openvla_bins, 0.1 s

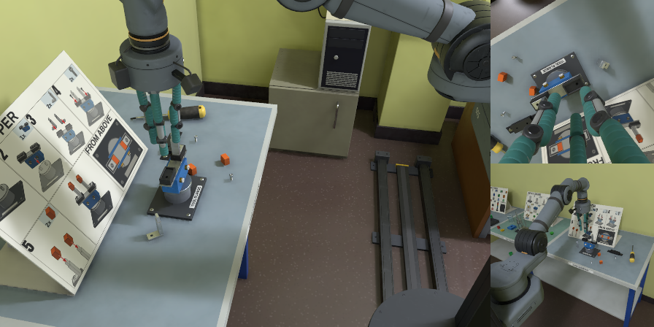R -154 -44 866, 0 75 67, 7 67 -74, 32. Base. Camera 733, -1 -75 -67

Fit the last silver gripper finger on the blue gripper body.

127 132 123 128 154 152 70 128 128 128
